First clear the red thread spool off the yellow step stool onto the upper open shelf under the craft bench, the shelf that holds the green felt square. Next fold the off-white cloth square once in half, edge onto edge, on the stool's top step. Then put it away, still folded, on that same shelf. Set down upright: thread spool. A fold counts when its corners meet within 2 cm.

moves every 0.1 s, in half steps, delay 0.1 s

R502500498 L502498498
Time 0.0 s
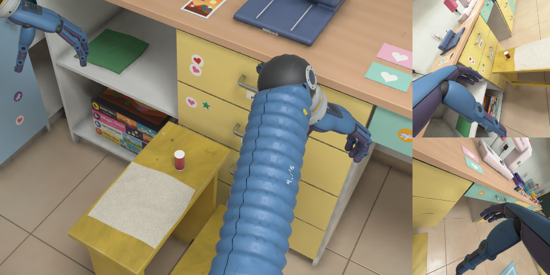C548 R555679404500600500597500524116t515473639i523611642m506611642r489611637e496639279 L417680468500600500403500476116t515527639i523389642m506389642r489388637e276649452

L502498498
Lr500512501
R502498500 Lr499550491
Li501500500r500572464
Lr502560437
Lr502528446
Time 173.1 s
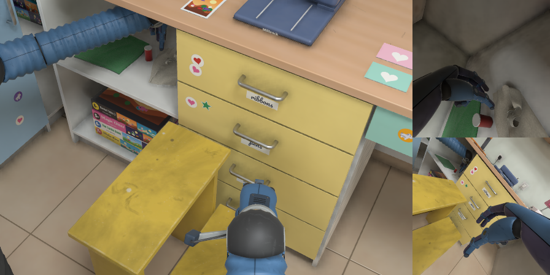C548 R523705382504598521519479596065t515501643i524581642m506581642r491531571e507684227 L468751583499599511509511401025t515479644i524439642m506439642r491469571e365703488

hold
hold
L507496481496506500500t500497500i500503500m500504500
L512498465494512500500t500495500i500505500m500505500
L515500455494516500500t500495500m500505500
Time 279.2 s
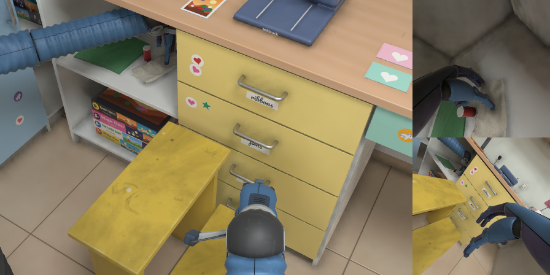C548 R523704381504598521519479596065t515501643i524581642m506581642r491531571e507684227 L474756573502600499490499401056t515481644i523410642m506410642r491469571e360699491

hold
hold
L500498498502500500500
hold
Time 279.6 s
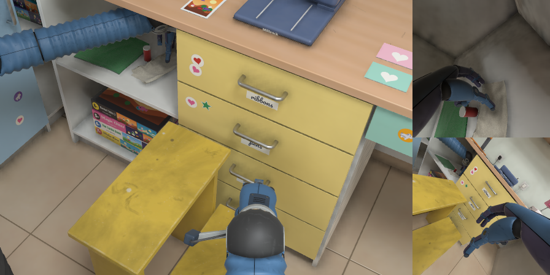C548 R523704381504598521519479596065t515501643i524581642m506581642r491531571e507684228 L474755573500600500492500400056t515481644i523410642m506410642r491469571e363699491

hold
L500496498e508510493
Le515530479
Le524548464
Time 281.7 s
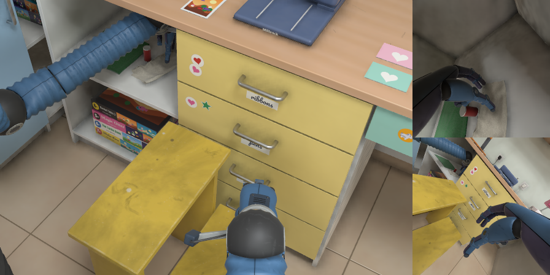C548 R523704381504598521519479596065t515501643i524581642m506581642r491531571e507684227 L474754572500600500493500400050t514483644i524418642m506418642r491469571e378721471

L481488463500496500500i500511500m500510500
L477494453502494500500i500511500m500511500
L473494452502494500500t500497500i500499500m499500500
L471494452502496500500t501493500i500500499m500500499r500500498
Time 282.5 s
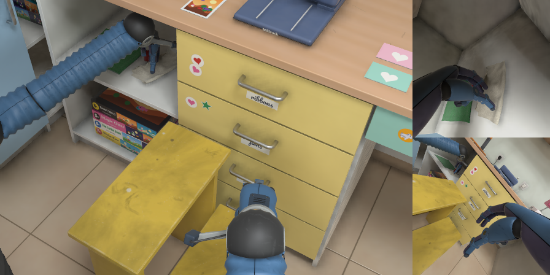C548 R523704381504598521519479596065t515501643i524581642m506581642r491531571e507684227 L462752555501600503498503400034t515482644i524432642m506433642r492469571e364730462

L470496468i500502500
L478496477502500500500
L489498489
hold
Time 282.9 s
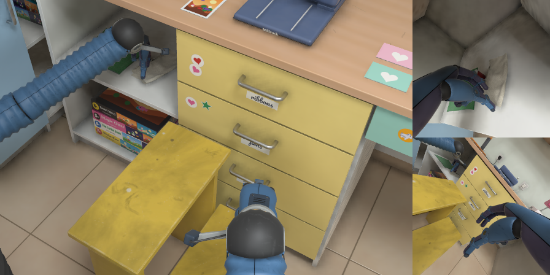C548 R523704381504598521519479596065t515501643i524581642m506581642r491531571e507684227 L456751549501600506498506400033t515483644i524434642m506434642r491469571e357733457

hold
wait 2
L495498484500494502500
L488498469500490502500
L481498459500486500500
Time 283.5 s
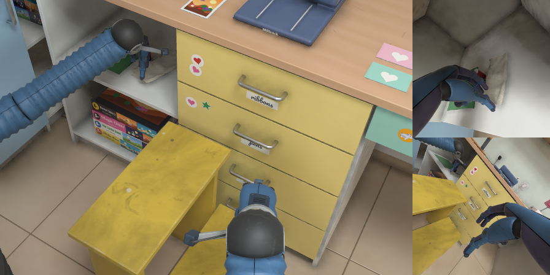C548 R523704381504598521519479596065t515501643i524581642m506581642r491531571e507684228 L456751548500600505500505400033t515483644i524434642m506434642r491469571e356733456

L481496459500486500500e488514477
L485498463500488502500
L488498471500490502500
hold
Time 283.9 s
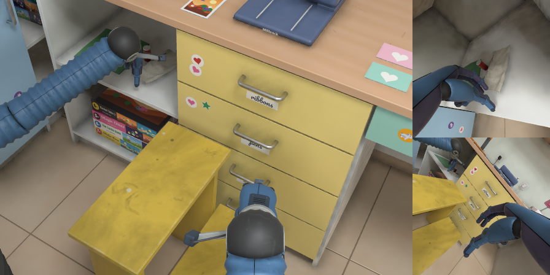C548 R523704381504598521519479596065t515501643i524581642m506581642r491531571e507684228 L452751540500600506509506401033t515483644i524434642m506434642r491469571e354737451

L498498494
hold
hold
L495496486498494500500
L488496473498490500500
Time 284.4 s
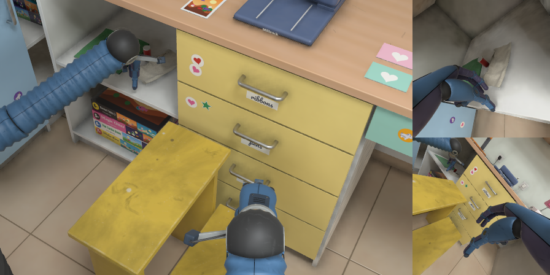C548 R523704381504598521519479596065t515501643i524581642m506581642r491531571e507684228 L451752538499600506511506401033t515483644i524434642m506434642r491469571e353737450

L484498465500490500500
L482498465500490500500
L484498469500490500500
L488498475500492502500
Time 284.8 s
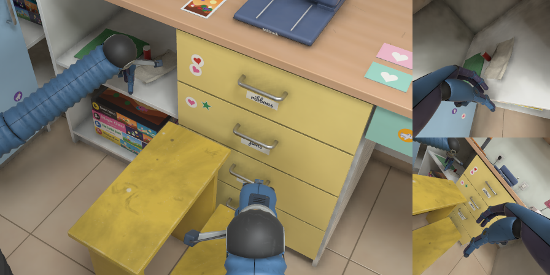C548 R523704381504598521519479596065t515501643i524581642m506581642r491531571e507684228 L447751532499600505519505402033t515483644i524434642m506434642r491469571e352740445

L493498484
L500498494500498500500
L502498500
hold
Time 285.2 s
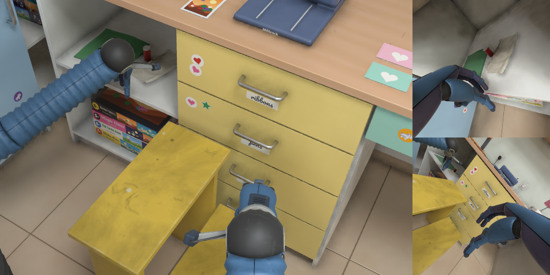C548 R523704381504598521519479596065t515501643i524581642m506581642r491531571e507684228 L446751528499600505522505403033t515483644i524434642m506434642r491469571e352741442

hold
hold
L507498510500512500500t500497500i500503500m500503500
L513498521500524500500t500493500i500507500m500507500e480484527
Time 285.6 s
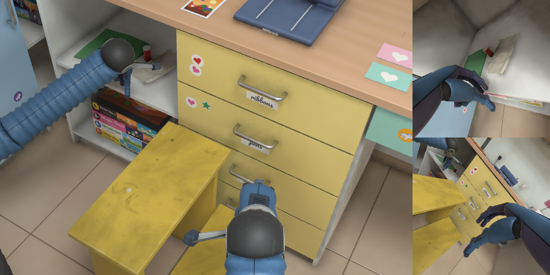C548 R523704381504598521519479596065t515501643i524581642m506581642r491531571e507684228 L446751528499600505523505403033t515483644i524434642m506434642r491469571e352741442

L516500531500532502500t500490500i500510500m500509500
L518500533498534500500t500489499i500510500m500510500
L520498533498536500500t500497500i500501499m500501499
L518498533500536498500i500501500m500501500
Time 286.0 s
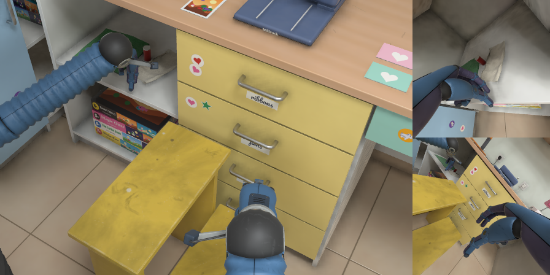C548 R523704381504598521519479596065t515501643i524581642m506581642r491531571e507684228 L449752535499600504499504400011t515471644i524446642m506445642r491469571e348737449

L518498535500536498500t500499500i500502500m500502500
L518500535500536498500t500496500i500501500m500501500
L521500537500538498500t500491500i499502499m500502499r500500498
L519502537500538500500t500499499i500502500m500502500r499500500
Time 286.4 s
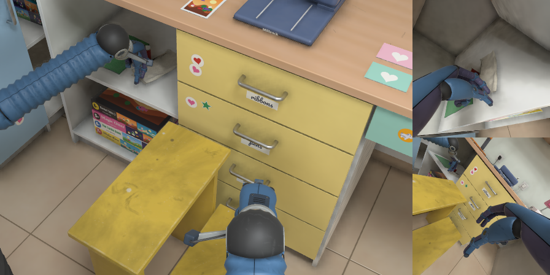C548 R523704381504598521519479596065t515501643i524581642m506581642r491531571e507684228 L453753542500600504472504404009t515470644i524446642m506446642r491469571e344732456

L519504537500536500500t500499500i500501500m500501500r500500501
L519504537500536498500t500494499i500504499m500503499r500499498
L519504537500536498500t500501500i500500501m500501500r501500500
L518504533500534498500i500500501
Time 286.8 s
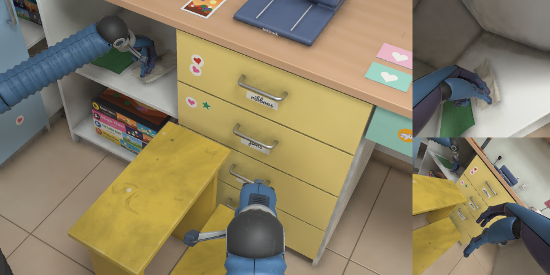C548 R523704381504598521519479596065t515501643i524581642m506581642r491531571e507684228 L457754550501600503447503415000t515464644i523449641m506448641r491468569e342725464

L514506525500524498500m500499501
L509508515500514498500
L507510508
L502512504500502500500
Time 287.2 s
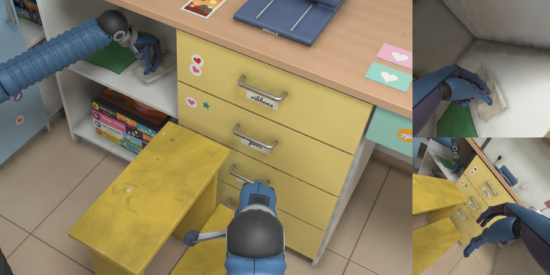C548 R523704381504598521519479596065t515501643i524581642m506581642r491531571e507684227 L460756555502600503435503424005t515469644i524448642m506448642r492469570e341720470

L502506500
hold
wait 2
L500500500
L500504500
